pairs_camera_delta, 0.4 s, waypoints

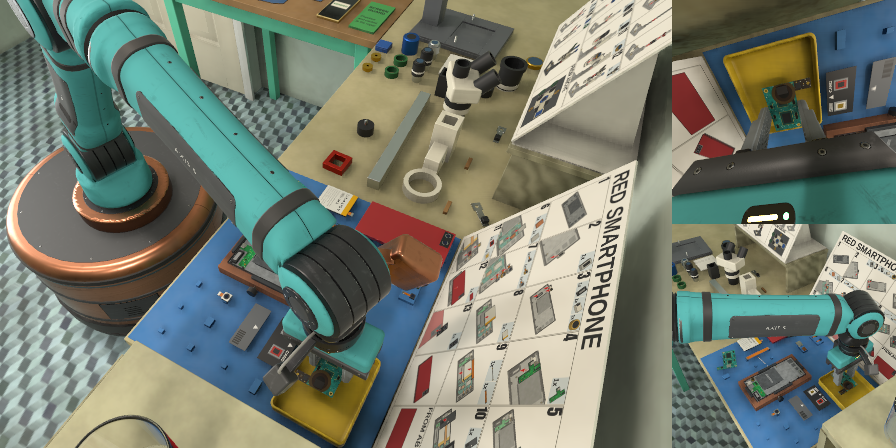R -6 189 603, -2 61 79, -89 -38 26, 38. Camera 639, 2 -61 -80

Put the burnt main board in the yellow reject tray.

position x=-1 y=+7 z=+12 rotation rx=+0.0 ry=+0.5 rz=-0.4 grip=-7
